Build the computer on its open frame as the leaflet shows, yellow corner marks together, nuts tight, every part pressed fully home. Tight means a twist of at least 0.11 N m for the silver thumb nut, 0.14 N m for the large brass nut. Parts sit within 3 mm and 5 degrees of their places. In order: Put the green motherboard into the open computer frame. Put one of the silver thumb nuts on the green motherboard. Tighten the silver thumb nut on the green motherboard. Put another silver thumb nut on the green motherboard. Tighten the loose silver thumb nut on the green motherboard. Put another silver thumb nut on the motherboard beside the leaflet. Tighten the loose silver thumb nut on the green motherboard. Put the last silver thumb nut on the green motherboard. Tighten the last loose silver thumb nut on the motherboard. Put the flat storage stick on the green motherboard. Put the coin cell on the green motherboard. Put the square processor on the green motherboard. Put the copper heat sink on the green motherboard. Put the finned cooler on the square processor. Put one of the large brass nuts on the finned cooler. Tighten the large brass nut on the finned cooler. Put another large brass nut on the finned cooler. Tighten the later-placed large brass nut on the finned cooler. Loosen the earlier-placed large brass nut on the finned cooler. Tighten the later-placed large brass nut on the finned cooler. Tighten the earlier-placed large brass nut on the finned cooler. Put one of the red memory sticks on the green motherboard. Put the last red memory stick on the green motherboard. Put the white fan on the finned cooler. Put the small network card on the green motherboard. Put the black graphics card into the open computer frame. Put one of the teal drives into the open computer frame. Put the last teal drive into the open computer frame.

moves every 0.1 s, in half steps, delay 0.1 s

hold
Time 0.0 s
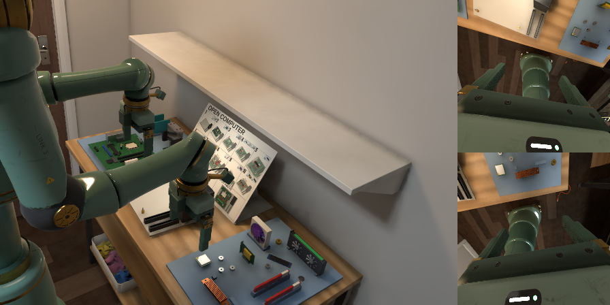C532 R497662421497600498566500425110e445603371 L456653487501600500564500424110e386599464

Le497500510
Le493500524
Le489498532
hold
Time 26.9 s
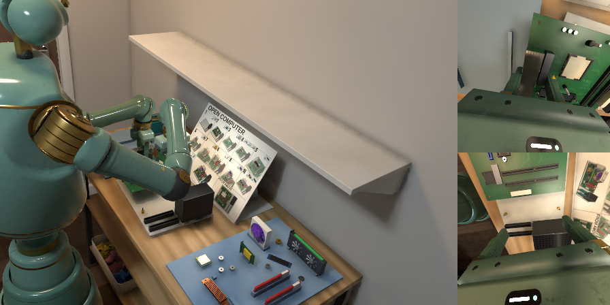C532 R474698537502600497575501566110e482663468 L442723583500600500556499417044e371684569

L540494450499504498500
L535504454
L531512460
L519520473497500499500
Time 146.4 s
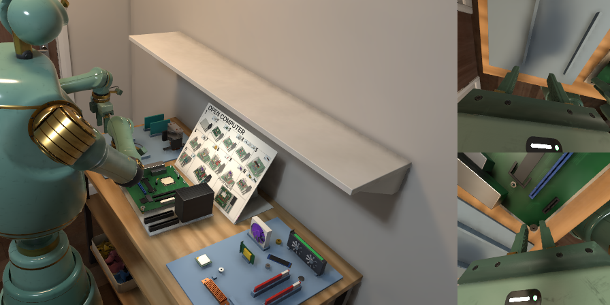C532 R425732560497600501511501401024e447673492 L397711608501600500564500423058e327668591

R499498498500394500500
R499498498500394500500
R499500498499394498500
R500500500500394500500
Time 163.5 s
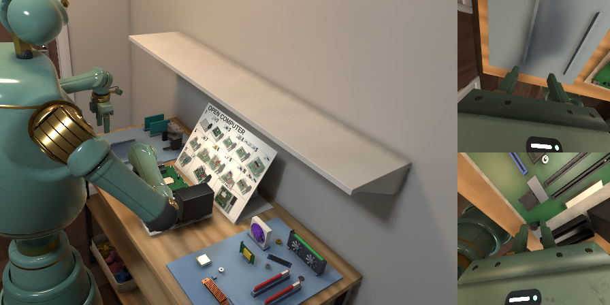C532 R453731518500600496598501520026e476675450 L397711608501600500564500424058e327668591

hold
hold
R499500498
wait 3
R500500500500500500474
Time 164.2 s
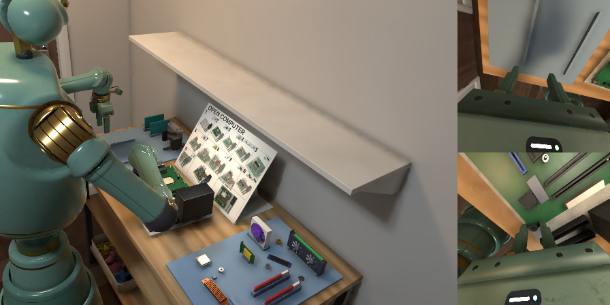C532 R453732518500600496598501520026e476675450 L397711608501600500564500424058e327668591

hold
hold
hold
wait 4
R500498500500522500500
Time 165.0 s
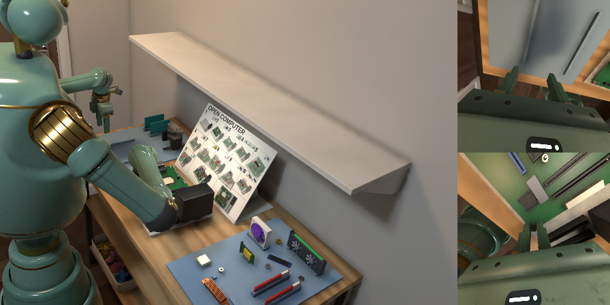C532 R453732518500600496598501520014e476675450 L397711608501600500564500423058e327668591

R500496500500548500500
R500496500499574498500
R500494500499596498500
R500494500500604500500
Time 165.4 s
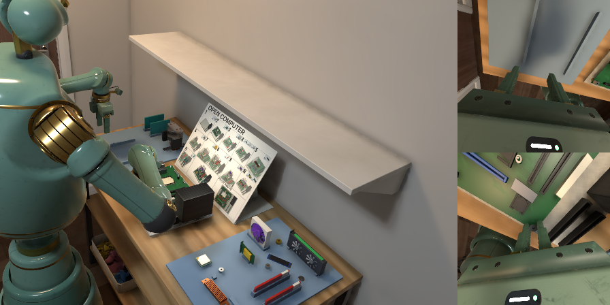C532 R453732518499600496597500477016e475676450 L397711608501600500564500424058e327668591

R502494499502606499500e484514493
R502496499501606497500
R504496499499606498500
R504498499499606498500
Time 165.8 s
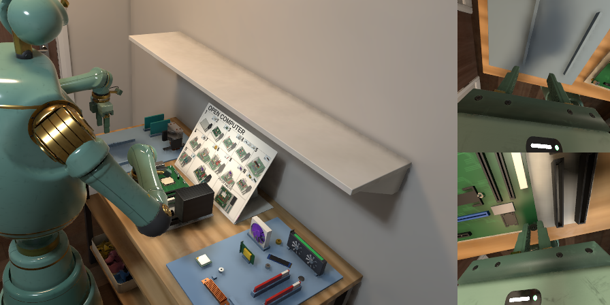C532 R452731517497600498551500414016e472679449 L397711609501600500564500424058e326668591

R504498499499602498500
R503498497499584498500
R500498496500560500500
R500500496500532500500
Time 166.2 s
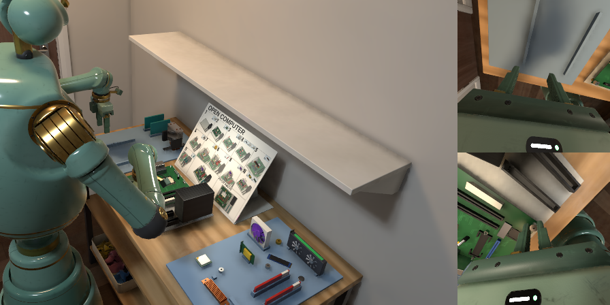C532 R451731518496600501486500401015e469681449 L397711609501600500564500424058e327668591

hold
R499500496497502499500
hold
hold
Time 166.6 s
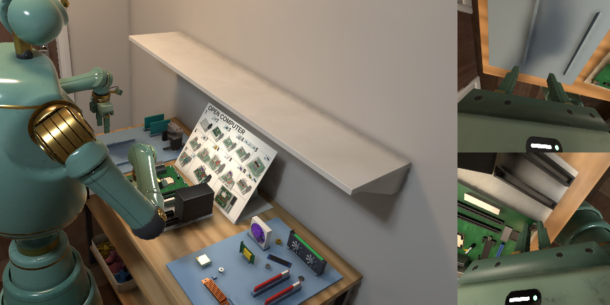C532 R451731518497600501476500403015e469681448 L397711609501600500564500424058e327668591

R499498496500500500515 L512490502501502497506
R499494496500498500511 L524478506504504494520
R499474496 L538464509506508489500
R500458496 L550456512509510486513e533504506
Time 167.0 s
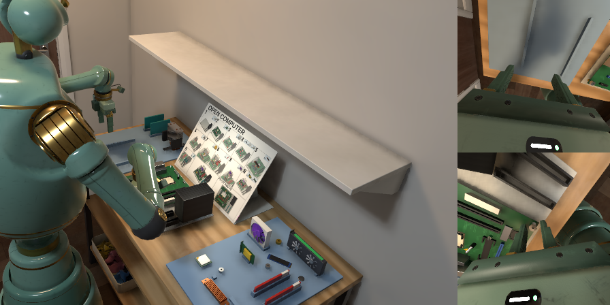C532 R451730517497600501476500403026e469681448 L401708609504600502563499422078e328668592

R511462489498486501500 L553454513509512486500
R520474481498472501500 L554452511509512486513
R523480478500466500500 L553450509511512485500
R523482478500466500500e515490477 L549452510509512486506e536502505
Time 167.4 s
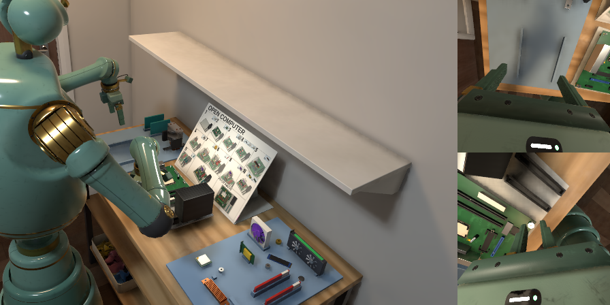C532 R454722515497600500490500400026e473678447 L412697612515598509555499417104e335668594

R522482478500466500500 L540462510506508489500
R523480478498466501500 L530474505505506491500
R523480478498466501500 L514486503
R523480476500466500500
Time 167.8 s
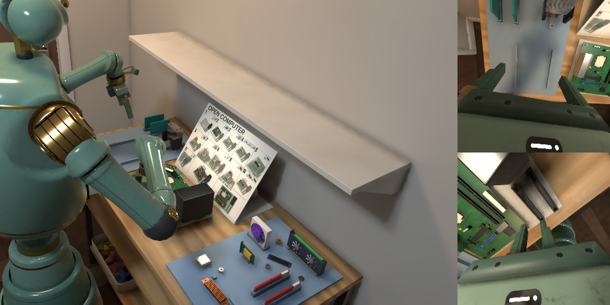C532 R460718510496600499517500401026e477675442 L420690614523597512550499413110e342668595

R521480472500466500500 L499500498
R524480469500466500500
R527480470500468500500e509486468
R528480472498468501500
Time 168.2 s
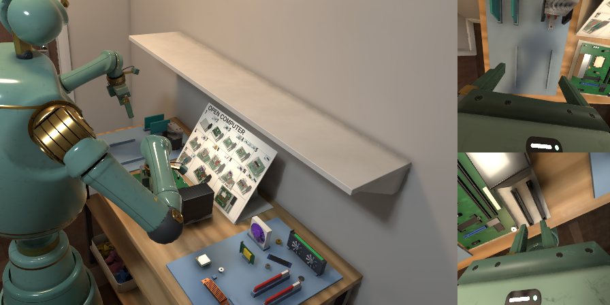C532 R466714504497600499542500409026e481671436 L420690614523596512550499413110e343668595

R526482473498466501500
R526480473500466500500
R525480471500468500500
R527480470500468500500
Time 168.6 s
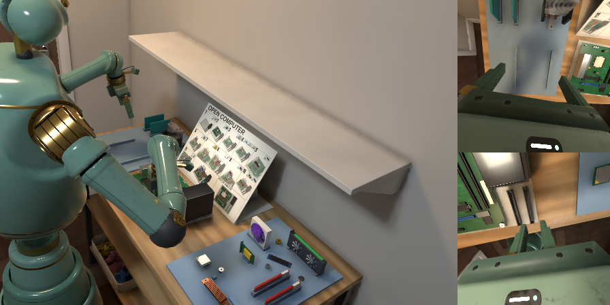C532 R472709498497600498564500423026e483667429 L420690614523596512550499413110e343668595

R528480472498468501500
R528480472498466501500e503484471
R527480470500466500500
R526480468500468500500
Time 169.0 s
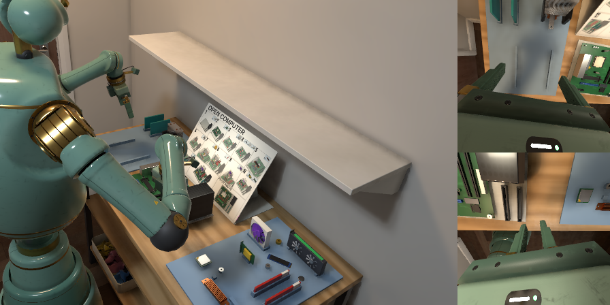C532 R478705492497600497581500442026e485663423 L420690614523596512550499413110e343668595

R527480470500468500500
R528482472500468500500
R521486477499474498500
R513490484499484498500
